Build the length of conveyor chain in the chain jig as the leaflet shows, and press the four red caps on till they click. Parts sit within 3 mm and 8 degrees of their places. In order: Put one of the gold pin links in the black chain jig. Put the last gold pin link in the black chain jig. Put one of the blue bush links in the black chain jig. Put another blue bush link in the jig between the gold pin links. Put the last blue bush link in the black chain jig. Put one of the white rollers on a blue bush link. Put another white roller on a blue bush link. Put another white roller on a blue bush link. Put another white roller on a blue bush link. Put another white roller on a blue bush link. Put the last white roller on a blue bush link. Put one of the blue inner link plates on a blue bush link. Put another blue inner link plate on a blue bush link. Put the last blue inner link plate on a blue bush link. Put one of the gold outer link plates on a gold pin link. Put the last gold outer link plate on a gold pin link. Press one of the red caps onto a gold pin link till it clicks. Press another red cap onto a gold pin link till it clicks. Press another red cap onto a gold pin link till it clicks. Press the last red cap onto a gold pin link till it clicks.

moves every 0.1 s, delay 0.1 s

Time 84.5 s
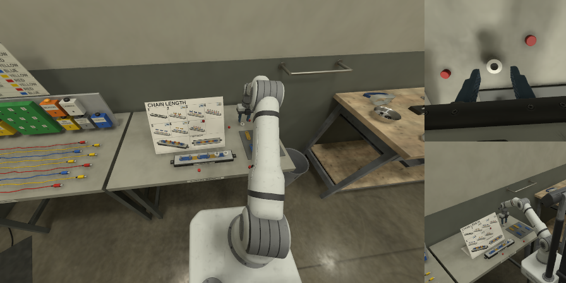C550 R554671438499600500599501513046e546570356

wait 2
R499504499
R499510499500500500490
R499517499
R499520500
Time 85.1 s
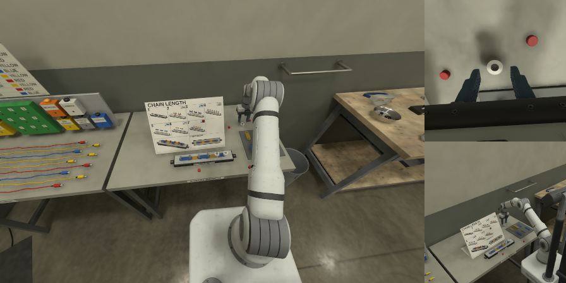C550 R554674438499600500599501513046e546572357

R499518500
R500511500
hold
R500501499
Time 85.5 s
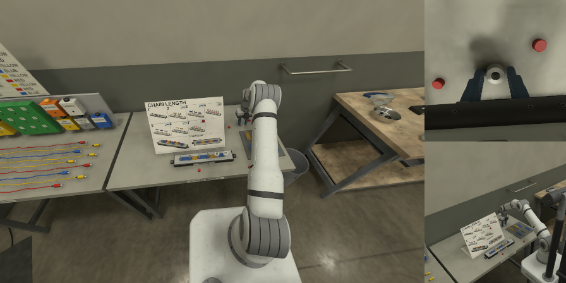C550 R554680438499600500599501513036e546574358

R500500500
R500500500500500500483
hold
hold
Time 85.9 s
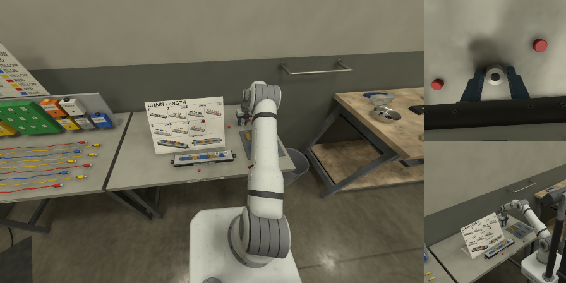C550 R554680438499600500599501513028e546574359

hold
hold
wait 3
R500492500
R500484499
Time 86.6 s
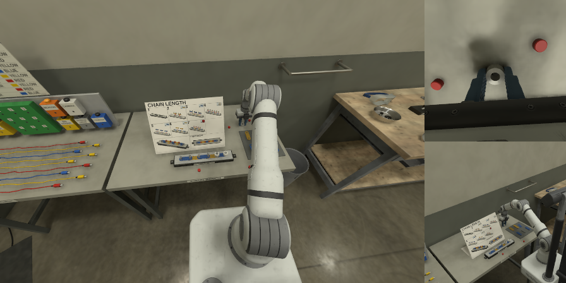C550 R554678438499600500599501513027e546574358

R499475497
R497471492
R492474479
R488481465
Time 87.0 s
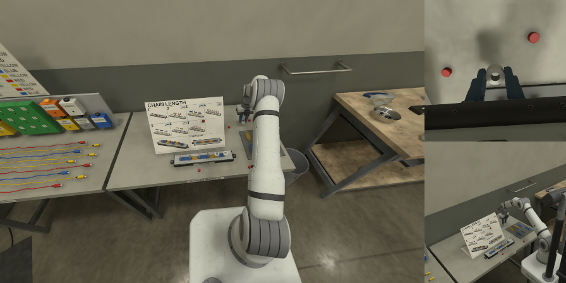C550 R551668432499600500599501513027e545565353

R483488452
R480494444
R477498439
R474499439
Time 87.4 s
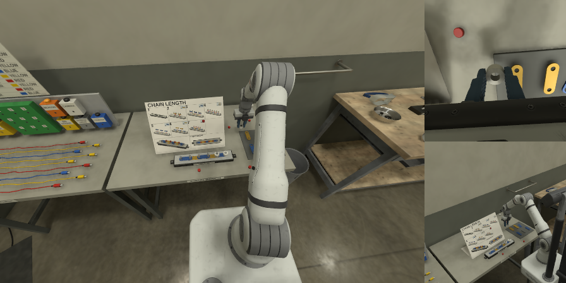C550 R545666412500600500599500513027e540548341

R471499445
R467498451
R459495458
R451492462
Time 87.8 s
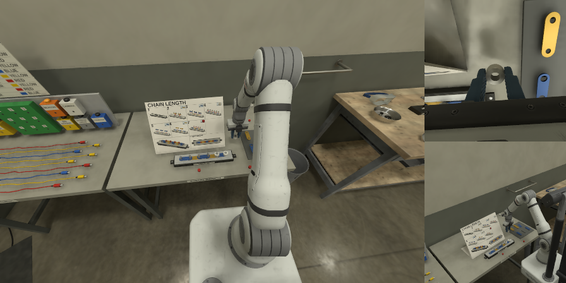C550 R531665392500600500599500512027e533537330

R447490464
R446490464
R448491465
R450494466
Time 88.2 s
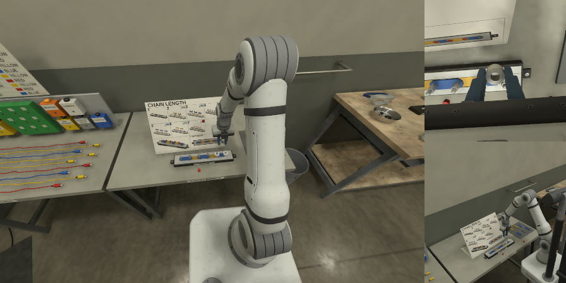C550 R507661375500600500599500512027e523531320

R458499471
R467504478
R480508487
R490509494
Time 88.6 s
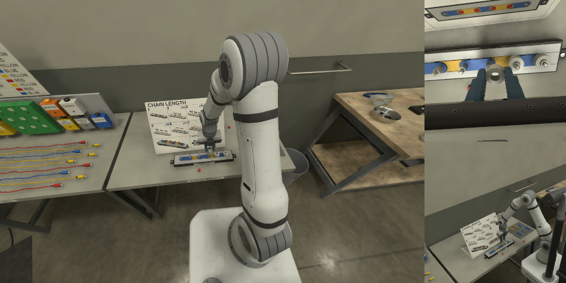C550 R496662367500600500599500512027e517530316

R496506498
hold
R500500500
hold
hold
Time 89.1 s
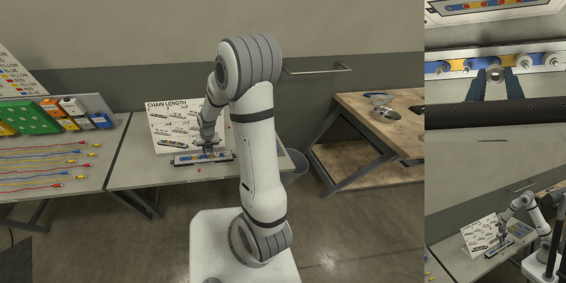C550 R495664367500600500599500512027e516530316

R500500500
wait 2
R500500500
R500501500
R500503500
R500504500
R500505500
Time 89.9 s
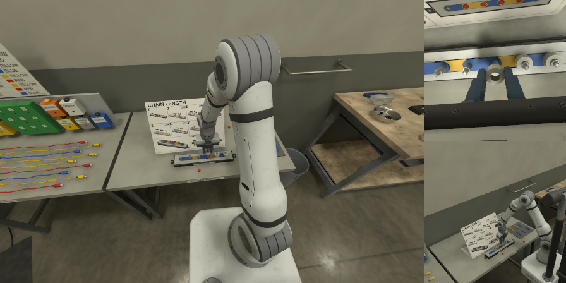C550 R495665367500600499599500512027e516531317

R500506500
R500506500
R500506500
R500506500
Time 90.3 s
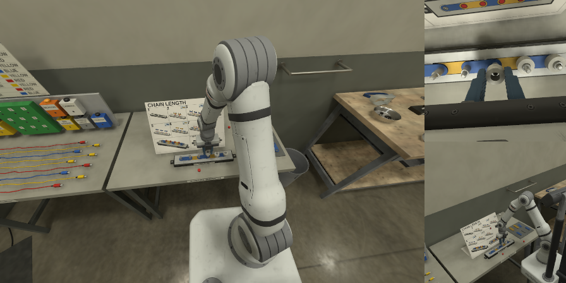C550 R495668367500600500599500512027e515532319

R500506500
R500506500
R500506500
R500506500
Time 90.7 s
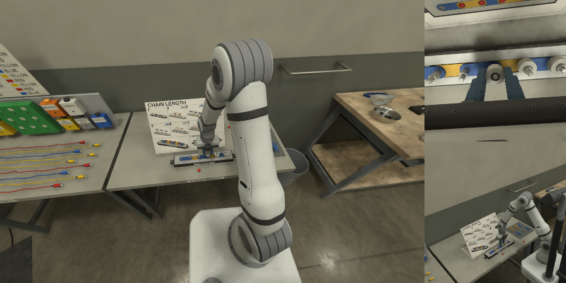C550 R495671367500600500599500512027e514533321

R500506500
R500506500
R500505500
R500503500
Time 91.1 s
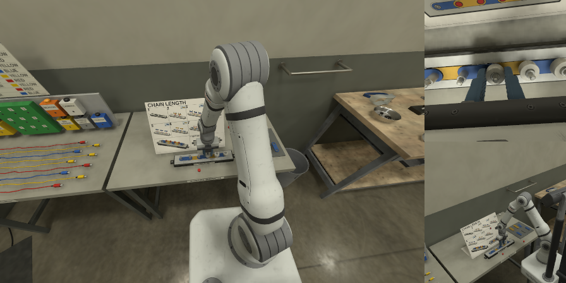C550 R495673367500600499599500512027e513535323

hold
hold
R500500500500500500510
R500500500500500500509
hold
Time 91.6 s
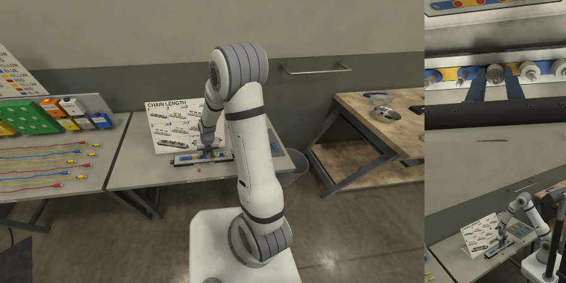C550 R495673367500600500599500512037e513535323

hold
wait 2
R500493500
R500485500
R500478500
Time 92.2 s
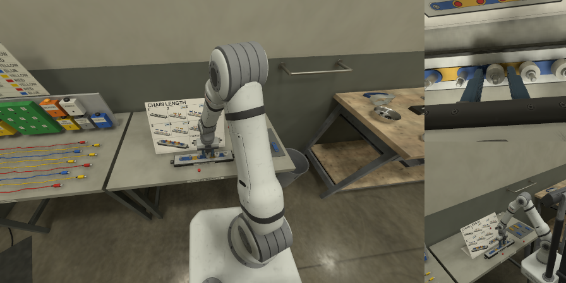C550 R495670367500600500599500512036e514533321

R499476499
R494478499500501500500
R489482499500502500500
R488487499
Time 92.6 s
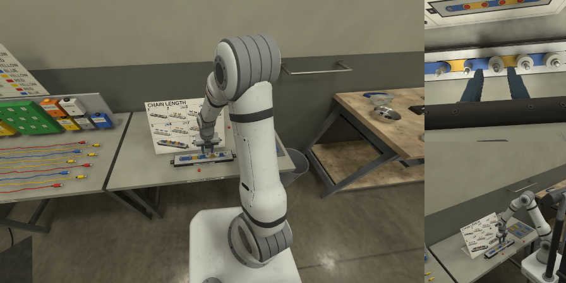C550 R493662367500600500599500511036e515529315

R490491499500501500500
R495495499500501500500
R498498500
hold
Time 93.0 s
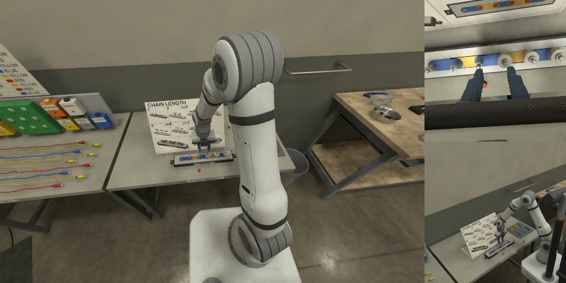C550 R490659366500600500600500510036e515529313

hold
hold
hold
R500501500e497497505
Re495493509
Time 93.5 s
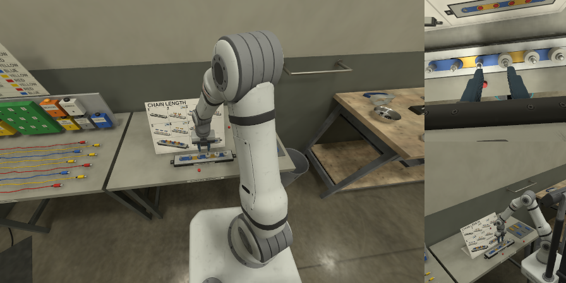C550 R490661366500600500600500510036e515530314

Re494491512
Re494491513
Re494490513
Re494491512
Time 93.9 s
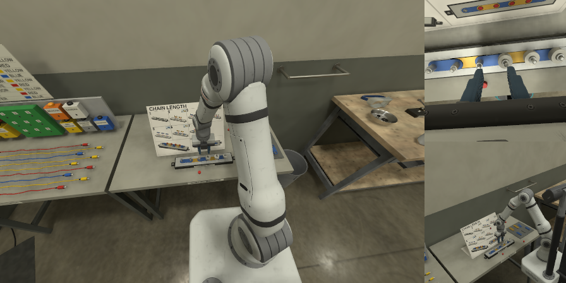C550 R490668366500600500600500510036e512533319

Re495492510
R500499499e496494508
Re497495505
hold
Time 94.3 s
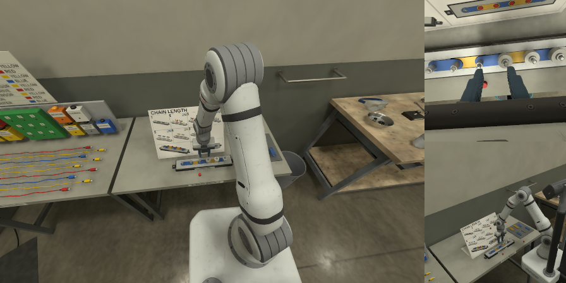C550 R490673366500600500600500510036e511535322

R500500500
hold
hold
B500500498
B500500489
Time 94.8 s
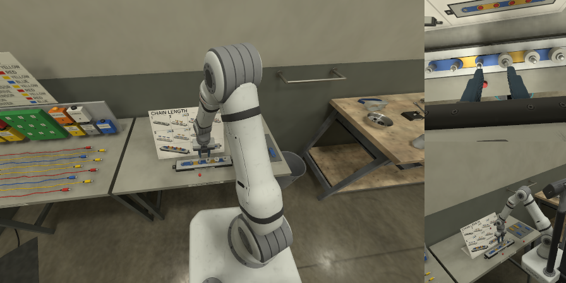C550 R490673366500600500600500510036e511535322

B500500473
R501500500 B500500451
R501500501 B500500432
R502500501 B499499416
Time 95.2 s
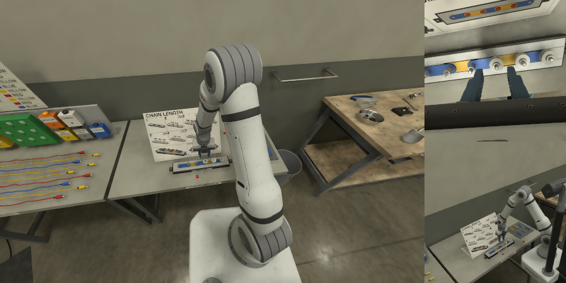C550 R490673366500600500600500510036e511536322

B499498408
B500497408
B500495413
B501494426
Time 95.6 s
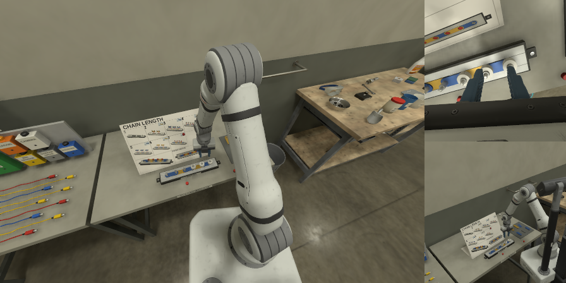C550 R491673367500600500600500510036e511535323

B500493445
B502491465
R499500500 B507490480
B517489489
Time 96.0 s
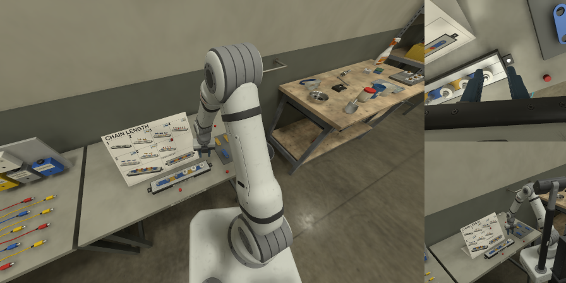C550 R491673367500600500600500510036e511535323

R499501501 B527490498
B536491510
B543492515
B547493517
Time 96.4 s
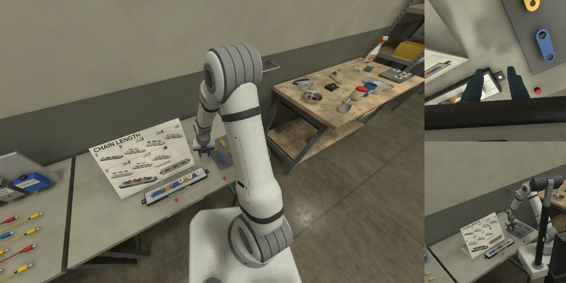C550 R490673366500600500600500510036e511535323

B550493518
B550494518
B549495518
B545495518
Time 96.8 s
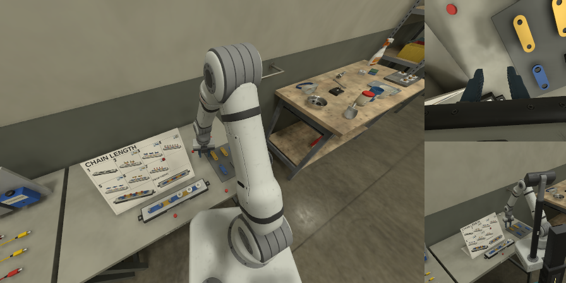C550 R490673366500600500600500510036e511535322

B539495518
B530496518
B521496519
hold
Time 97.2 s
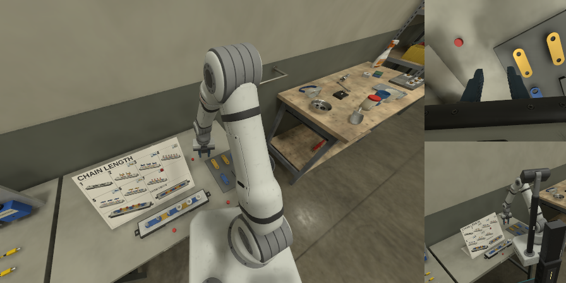C550 R490673366500600500600500510036e511535321

hold
hold
hold
hold
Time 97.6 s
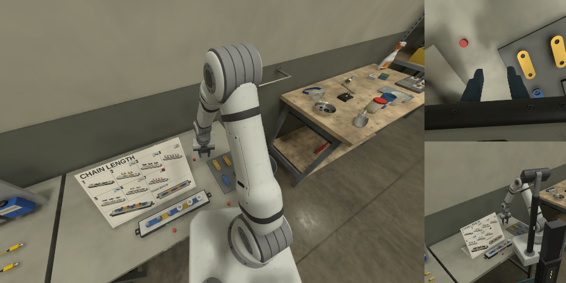C550 R490673366500600500600500510036e511535322

hold
R500499499
hold
hold
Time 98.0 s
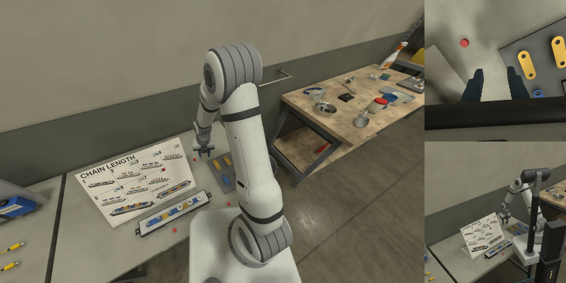C550 R490673366500600500600500510036e511535322

hold
hold
R501496505500500500510 B500500500
R501492512501499500500
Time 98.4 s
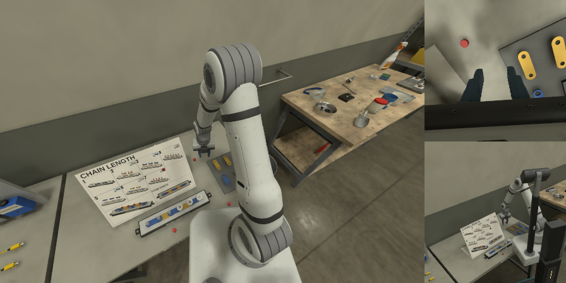C550 R490673367500600500600500510036e511535322

R503492526502497500500
R504495540503496500500
R505500553504494500500
R506503560505493501500
